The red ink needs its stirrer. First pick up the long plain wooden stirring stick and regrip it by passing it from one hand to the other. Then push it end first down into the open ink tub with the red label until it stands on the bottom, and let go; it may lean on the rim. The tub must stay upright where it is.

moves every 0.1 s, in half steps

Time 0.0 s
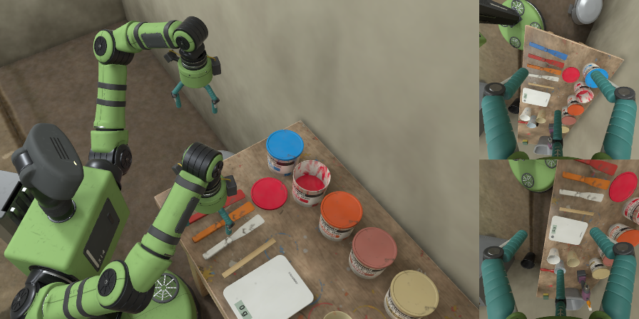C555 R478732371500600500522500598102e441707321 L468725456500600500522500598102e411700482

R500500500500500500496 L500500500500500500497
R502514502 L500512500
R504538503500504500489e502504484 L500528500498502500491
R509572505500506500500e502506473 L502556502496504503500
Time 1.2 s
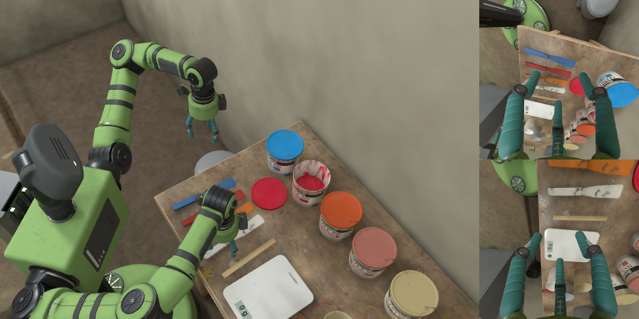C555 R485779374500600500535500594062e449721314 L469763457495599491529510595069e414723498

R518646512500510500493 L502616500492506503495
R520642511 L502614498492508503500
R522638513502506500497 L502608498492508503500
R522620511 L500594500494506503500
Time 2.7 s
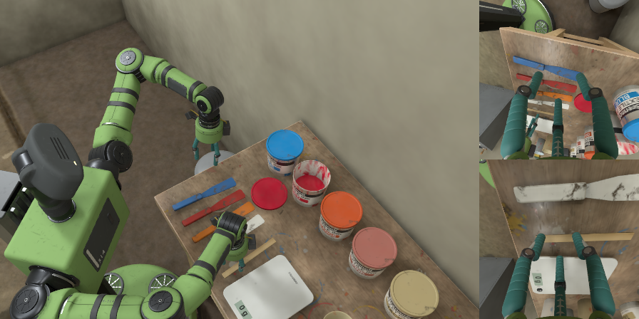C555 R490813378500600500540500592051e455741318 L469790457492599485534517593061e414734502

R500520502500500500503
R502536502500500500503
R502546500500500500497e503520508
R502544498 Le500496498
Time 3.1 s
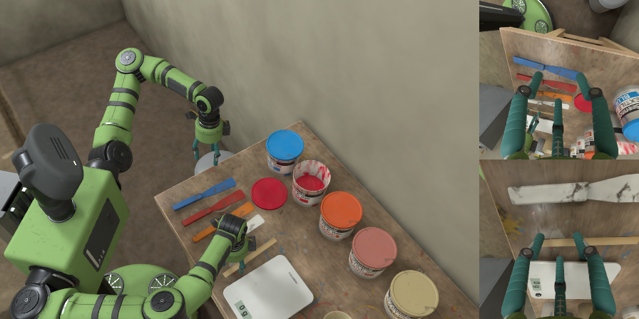C555 R490817378500600500540500592053e456743319 L469790457492599486534516593061e414734502

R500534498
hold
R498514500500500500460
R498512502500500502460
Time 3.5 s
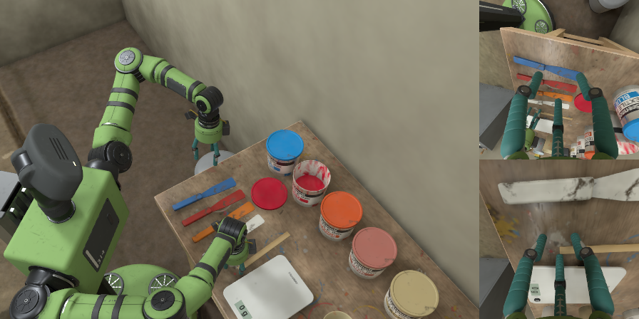C555 R491820377502600500540500592039e456744319 L469789457492599486534516593061e414734502

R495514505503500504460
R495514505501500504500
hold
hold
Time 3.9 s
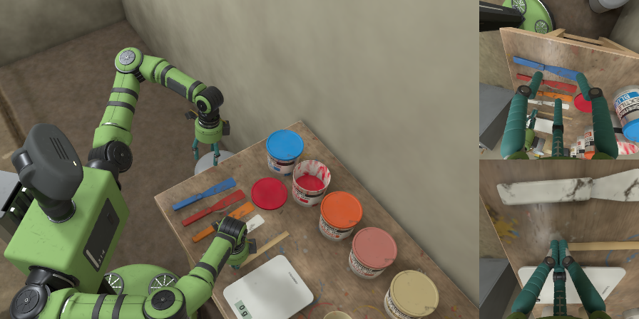C555 R491820377502600500540500592002e456744320 L469790457492599485534516593061e414734502

hold
hold
R496494503500500502514
R501476506500500502540
R520464515500500502540
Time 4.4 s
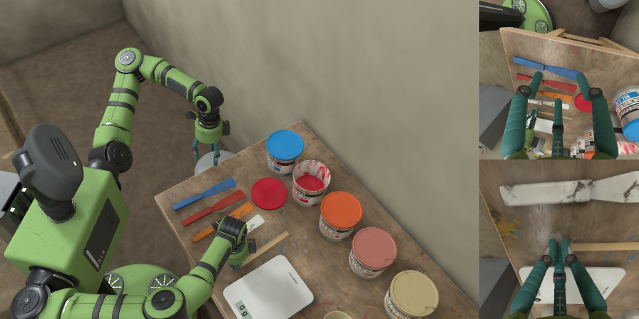C555 R490819378501600500540500592021e456744320 L469790457492599486534516593061e414734502

R542458527500500502530
R553466533
R553478533500502500500
R542490525
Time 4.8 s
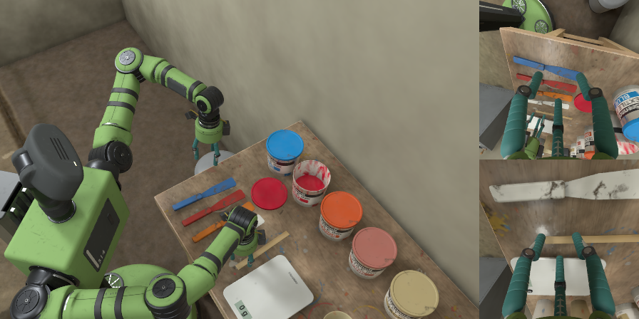C555 R498814382500600500540500592051e456744328 L469790457492599486534516593061e414734502

R526496517
hold
hold
hold
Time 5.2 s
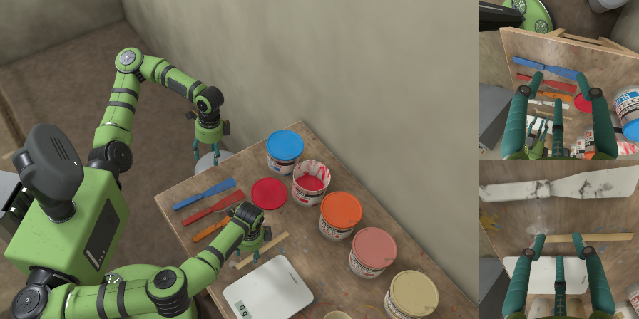C555 R501813384500600500541500591051e456745332 L469790457492599486534516593061e414734502

hold
R502510500
R502520500500500500503
R502534502
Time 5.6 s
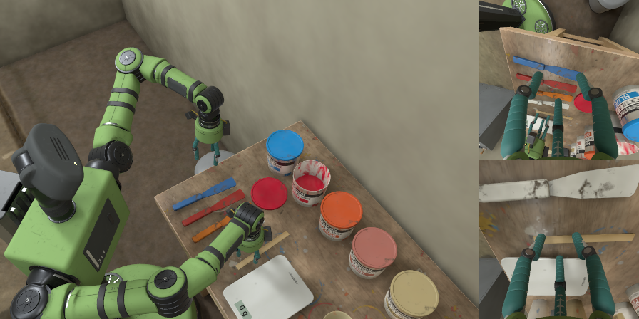C555 R501815384500600500541500591053e456746332 L469790457492599485534517593061e414734502

R502542502500502500497
R502540502
R502530500
hold
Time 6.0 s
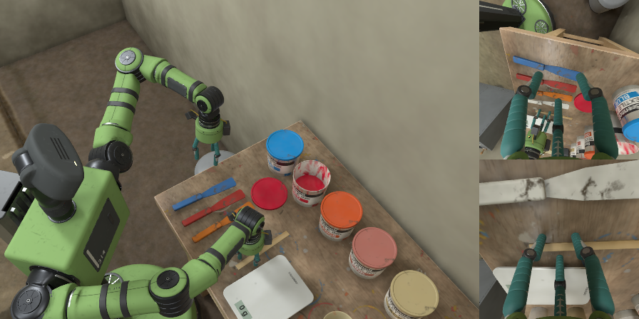C555 R501821384500600500542500591048e456749333 L469790457492599485534516593061e414734502

hold
R500504500
R500504500500500500460
R500504500500500500460
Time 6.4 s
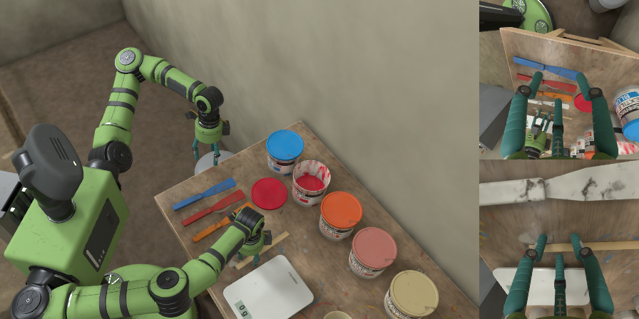C555 R501821384500600500542500591045e456750333 L469790457492599485534516593061e414734502

R500504500500500500460
R502506500500500500472
hold
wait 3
R504484499505498495500 L516490482498502500500
